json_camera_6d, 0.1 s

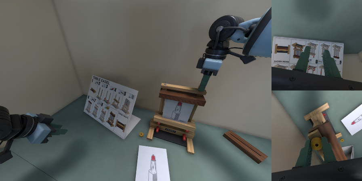R 286 -16 414, 0 85 52, -59 42 -69, 23. L -326 168 419, 16 42 90, -84 -42 34, 30. Base. Camera 545, 0 -86 -52
{"right": {"position": [0.286, -0.016, 0.414], "rotation": [0.808, 0.309, -0.502, -0.590, 0.419, -0.690], "gripper": 0.023}, "left": {"position": [-0.326, 0.168, 0.419], "rotation": [-0.518, 0.807, -0.283, -0.840, -0.418, 0.345], "gripper": 0.030}, "base": [0.000, 0.000, 0.000]}

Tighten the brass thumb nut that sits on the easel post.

{"right": {"position": [0.286, -0.015, 0.414], "rotation": [0.780, 0.323, -0.536, -0.625, 0.400, -0.670], "gripper": 0.000}, "left": {"position": [-0.326, 0.168, 0.419], "rotation": [-0.518, 0.807, -0.283, -0.840, -0.418, 0.345], "gripper": 0.030}, "base": [0.000, 0.000, 0.000]}
